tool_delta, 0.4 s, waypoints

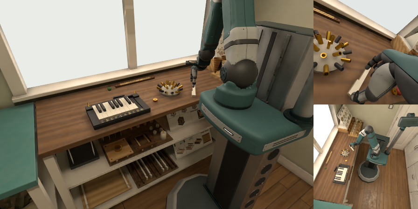R 216 481 1009, -10 99 -4, 4 4 100, 46, tips 15 5 124, 15 88 125, 6 44 74. Base. Camera 574, 0 54 84, 100 0 0

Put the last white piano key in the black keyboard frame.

R485504562497493492499t500500500i500500500m500500500 B500500500
